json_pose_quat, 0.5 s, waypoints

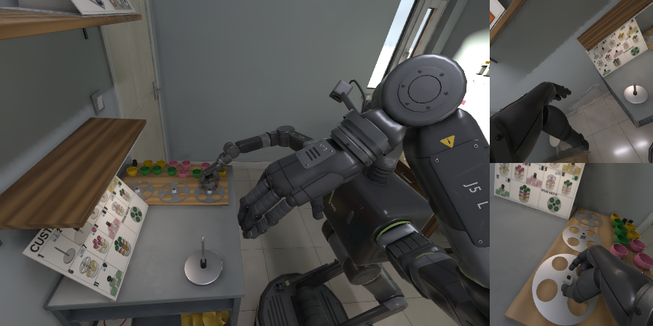R 511 -397 36, 3 41 -91, 100 -8 0, 19, tips 15 23 124, 15 71 125, 6 44 74, -9 40 66, -22 39 60. L 420 243 529, 0 0 -100, -100 0 0, 96, tips 15 12 123, 21 -106 124, 4 -106 125, -13 -107 122, -28 -104 102. Base. Camera 540 466 783, -18 -81 -56, -98 16 9
{"right": {"position": [0.511, -0.397, 0.036], "rotation": [0.141, -0.718, -0.664, -0.153], "gripper": 0.019, "thumb": [0.015, 0.023, 0.124], "index": [0.015, 0.071, 0.125], "middle": [0.006, 0.044, 0.074], "ring": [-0.009, 0.040, 0.066], "little": [-0.022, 0.039, 0.060]}, "left": {"position": [0.420, 0.243, 0.529], "rotation": [0.001, -0.707, 0.708, 0.001], "gripper": 0.096, "thumb": [0.015, 0.012, 0.123], "index": [0.021, -0.106, 0.124], "middle": [0.004, -0.106, 0.125], "ring": [-0.013, -0.107, 0.122], "little": [-0.028, -0.104, 0.102]}, "base": [0.000, 0.000, 0.000]}

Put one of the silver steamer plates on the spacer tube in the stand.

{"right": {"position": [0.511, -0.397, 0.028], "rotation": [0.140, -0.718, -0.664, -0.153], "gripper": 0.009, "thumb": [0.015, 0.029, 0.124], "index": [0.016, 0.061, 0.126], "little": [-0.021, 0.040, 0.060]}, "left": {"position": [0.421, 0.243, 0.529]}}
